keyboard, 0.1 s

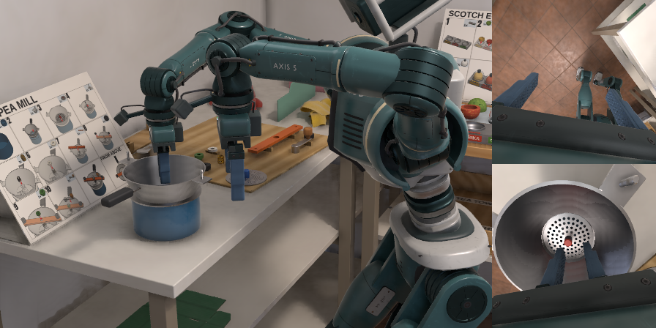R -197 676 1657, 0 100 0, -18 0 98, 30. L -33 522 1254, 0 100 0, -10 0 100, 110. Base. Camera 1658, -1 37 93, 100 3 0

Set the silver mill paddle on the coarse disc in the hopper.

R> a3 r13 w17 q1 z3
